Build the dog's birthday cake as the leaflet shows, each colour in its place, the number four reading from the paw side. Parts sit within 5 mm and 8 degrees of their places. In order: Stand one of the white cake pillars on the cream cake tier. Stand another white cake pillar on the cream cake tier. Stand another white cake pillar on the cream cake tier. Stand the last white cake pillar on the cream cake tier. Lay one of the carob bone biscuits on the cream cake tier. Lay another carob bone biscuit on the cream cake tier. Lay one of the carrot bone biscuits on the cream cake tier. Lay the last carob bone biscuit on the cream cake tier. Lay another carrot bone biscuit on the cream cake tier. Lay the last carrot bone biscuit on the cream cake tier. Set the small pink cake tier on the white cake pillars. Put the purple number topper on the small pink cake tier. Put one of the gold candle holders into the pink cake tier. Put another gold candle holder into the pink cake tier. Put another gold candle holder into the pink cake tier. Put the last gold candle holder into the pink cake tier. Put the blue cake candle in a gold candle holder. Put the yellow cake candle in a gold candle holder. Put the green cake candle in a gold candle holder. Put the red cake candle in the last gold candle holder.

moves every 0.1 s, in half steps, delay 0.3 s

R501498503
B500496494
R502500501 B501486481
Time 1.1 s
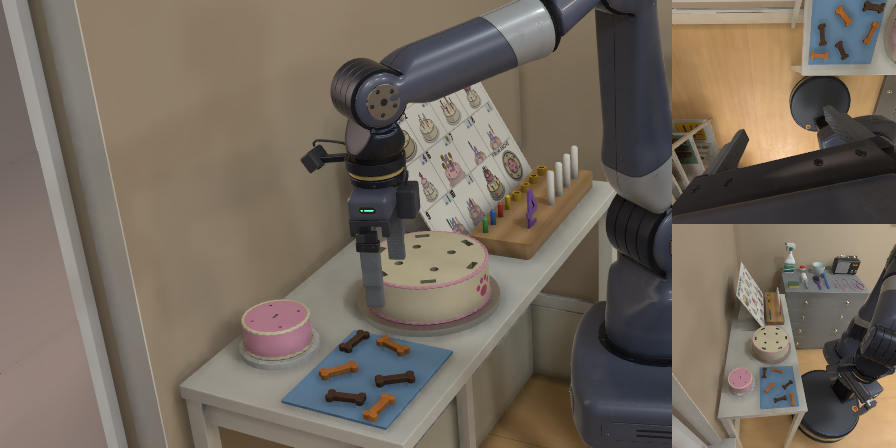C525 R501651535500600500525500597110e576572570

B501473463
B501463449
B501457441
B501457440
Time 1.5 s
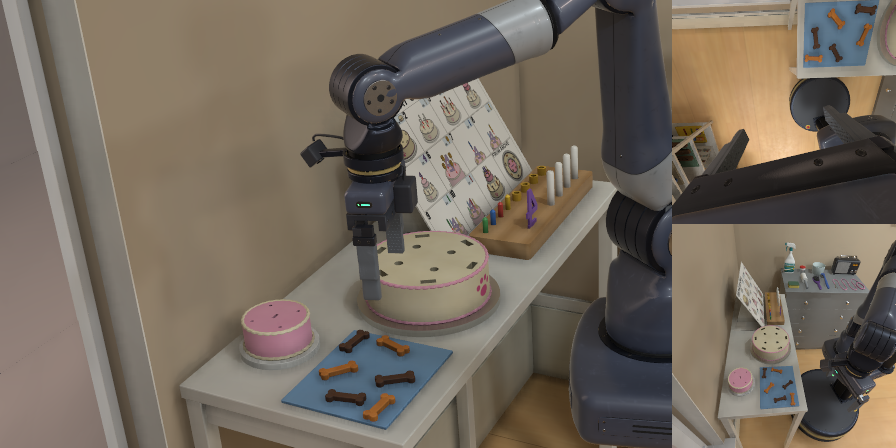C525 R500651543500600501528499596110e576572573

B501461446
B501470457
B501482474
hold
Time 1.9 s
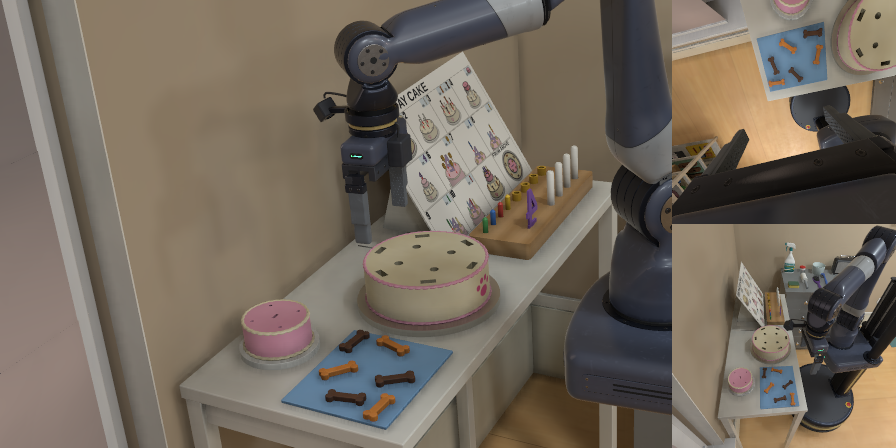C525 R501651577500600500543500590110e581572596

hold
hold
hold
hold
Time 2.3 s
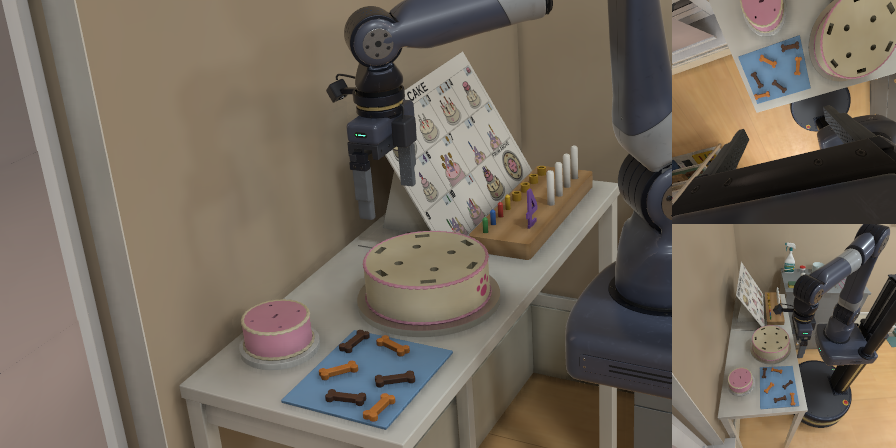C525 R504651595500600500551500586110e585572607

hold
hold
R502506501e500508500
R502520501e500522500
R502536501e500536500
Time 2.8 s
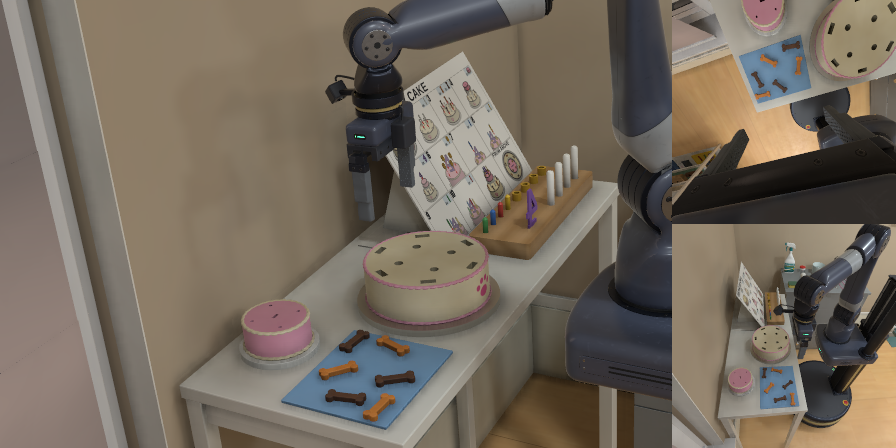C525 R503651594500600500550500586110e585572606

R502548501e498542499
R501550503e498542499
R501546503e500542500
R502540501e500540500
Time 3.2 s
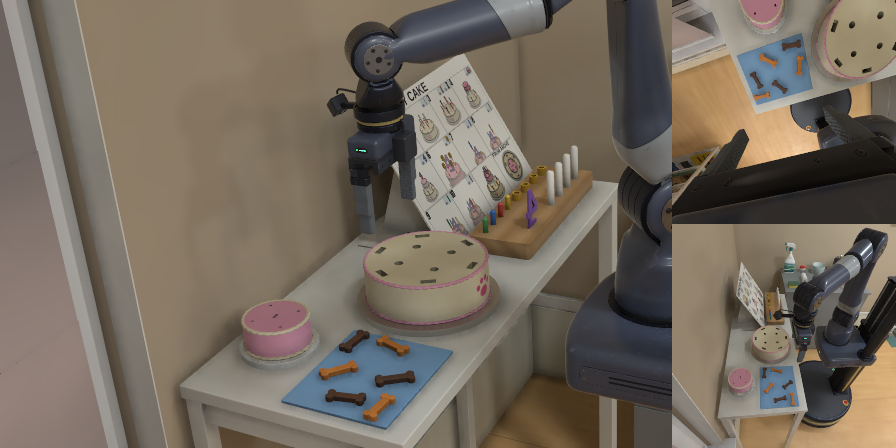C525 R503657594500600500550500586110e585576606

R502536501e502540501
R502526501e504540500
R502512501e504526500
hold
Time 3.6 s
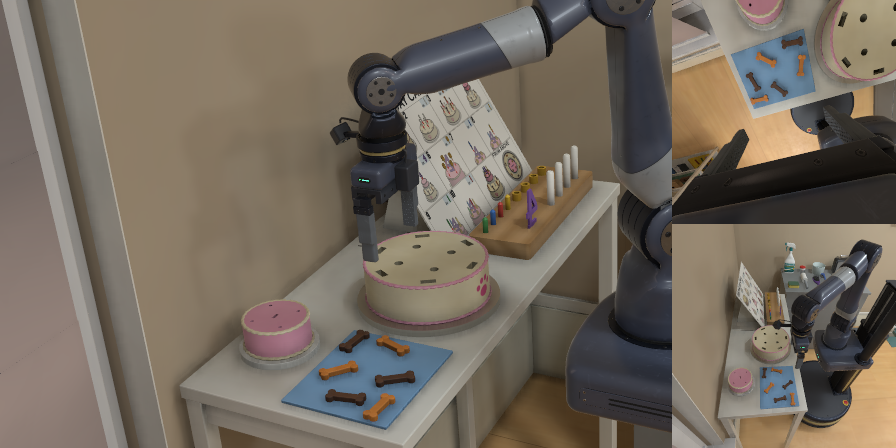C525 R503666594500600500550500586110e584586606

hold
hold
hold
R513492518500500500460
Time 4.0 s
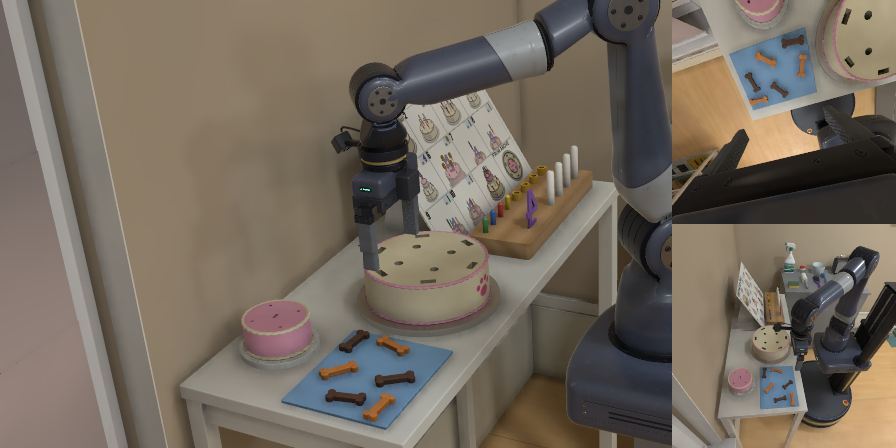C525 R503670594500600500550500586110e585591606

R528486537500498500460
R547484557500498500460
R560490573500498500460
R567494581500498500460
R568496582500496500460
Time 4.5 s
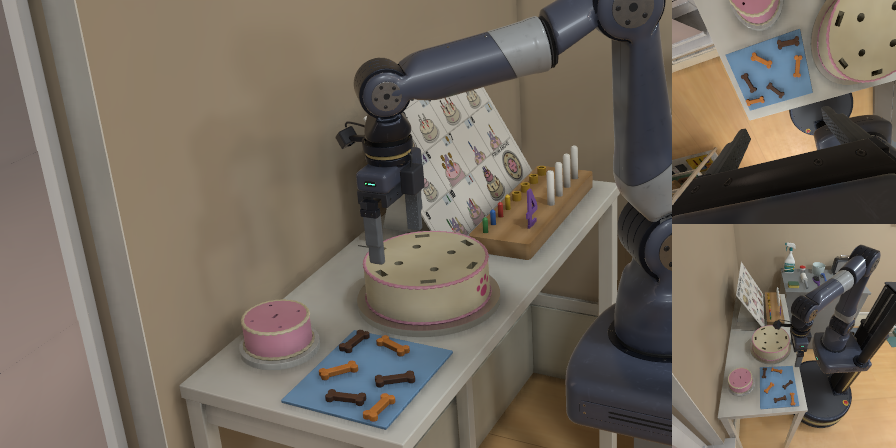C525 R506668598500600500550500587100e588590607

R568496582500496500460
R570498583501496498464
R568500582503496499500
R569502584503496499500
